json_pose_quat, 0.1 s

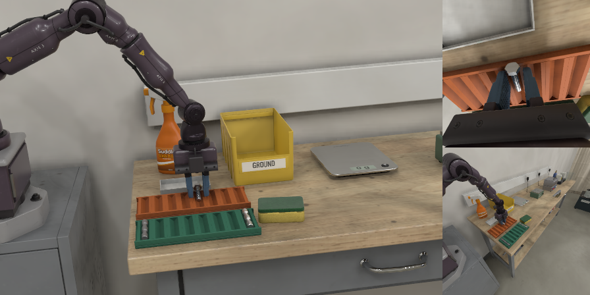R 456 -6 30, 0 0 -100, 100 -3 0, 24. Camera 397 -1307 547, 9 95 -31, 99 -11 -7
{"arm": {"position": [0.456, -0.006, 0.030], "rotation": [0.000, 0.717, 0.697, 0.000], "gripper": 0.024}}

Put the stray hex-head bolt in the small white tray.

{"arm": {"rotation": [0.001, 0.717, 0.697, 0.000], "gripper": 0.000}}
